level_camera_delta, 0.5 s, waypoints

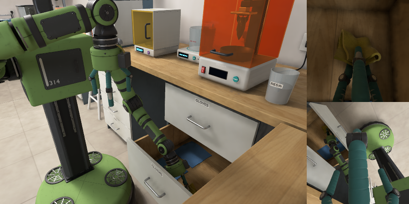R -124 258 525, 0 100 0, -78 0 -62, 102. L 148 814 627, 41 76 -51, -44 -32 -84, 22. Camera 1196, -1 47 88, 100 1 0

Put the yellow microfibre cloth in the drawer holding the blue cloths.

R500500500500500500501 L494511507501500501499
